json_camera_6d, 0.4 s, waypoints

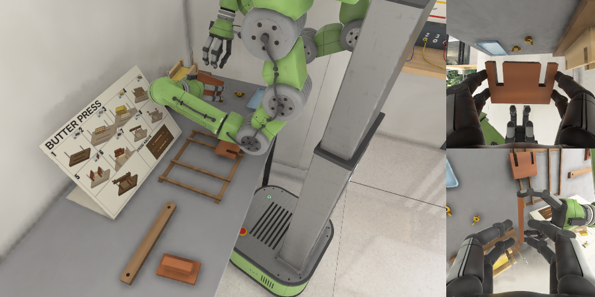R -31 -308 1075, -26 88 40, -50 23 -83, 24, tips 18 -20 145, 18 20 145, -18 19 145, -18 -18 145. L -57 -229 1104, 50 -23 84, -83 -41 38, 106, tips 18 62 147, 18 -60 146, -18 -60 147, -18 62 147. Base. Camera 819, 0 -68 -74
{"right": {"position": [-0.031, -0.308, 1.075], "rotation": [0.825, 0.416, -0.382, -0.501, 0.229, -0.834], "gripper": 0.024, "thumb": [0.018, -0.020, 0.145], "index": [0.018, 0.020, 0.145], "middle": [-0.018, 0.019, 0.145], "ring": [-0.018, -0.018, 0.145]}, "left": {"position": [-0.057, -0.229, 1.104], "rotation": [-0.258, 0.880, 0.398, -0.829, -0.413, 0.376], "gripper": 0.106, "thumb": [0.018, 0.062, 0.147], "index": [0.018, -0.060, 0.146], "middle": [-0.018, -0.060, 0.147], "ring": [-0.018, 0.062, 0.147]}, "base": [0.000, 0.000, 0.000]}

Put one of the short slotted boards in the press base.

{"right": {"position": [-0.046, -0.262, 1.095], "rotation": [0.826, 0.413, -0.384, -0.505, 0.240, -0.829], "gripper": 0.026, "thumb": [0.018, -0.021, 0.146], "index": [0.018, 0.021, 0.147], "middle": [-0.018, 0.021, 0.147], "ring": [-0.018, -0.021, 0.147]}, "left": {"position": [-0.057, -0.229, 1.104], "rotation": [-0.258, 0.881, 0.398, -0.830, -0.413, 0.376], "gripper": 0.091, "thumb": [0.018, 0.045, 0.149], "index": [0.018, -0.030, 0.147], "middle": [-0.018, -0.032, 0.148], "ring": [-0.018, 0.031, 0.148]}, "base": [0.000, 0.000, 0.000]}
